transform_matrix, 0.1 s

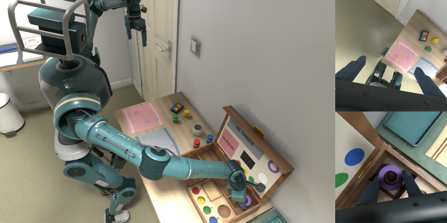R 604 -538 62, 33 -20 -92, -51 -86 0, 48. L 342 269 412, 1 0 -100, 50 -87 0, 110. Base. Camera 193 -824 944, 20 69 -70, 96 -28 0
right matrix: 0.790 -0.514 0.334 0.604 -0.474 -0.858 -0.200 -0.538 0.389 -0.001 -0.921 0.062; gripper: 0.048
left matrix: 0.867 0.498 0.006 0.342 0.498 -0.867 -0.001 0.269 0.005 0.004 -1.000 0.412; gripper: 0.110
base: 0.000 0.000 0.000

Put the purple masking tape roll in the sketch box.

right matrix: 0.790 -0.514 0.334 0.605 -0.474 -0.858 -0.199 -0.539 0.389 0.000 -0.921 0.057; gripper: 0.037
